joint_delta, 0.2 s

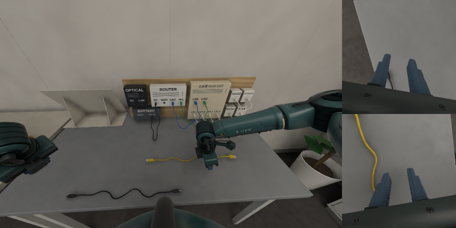R joints 95 35 -119 114 -100 79 -11, 387 -187 845, 0 -26 -97, -100 0 0, 30. L joints 108 89 -111 139 -122 99 -70, 335 418 972, 25 46 -85, 88 -48 0, 31. Torso joints 386. Base. Camera 116 -4 1328, 80 -4 -60, -5 -100 0

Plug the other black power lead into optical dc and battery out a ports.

R481390520487522549592500 L448426469498489510664500 T501
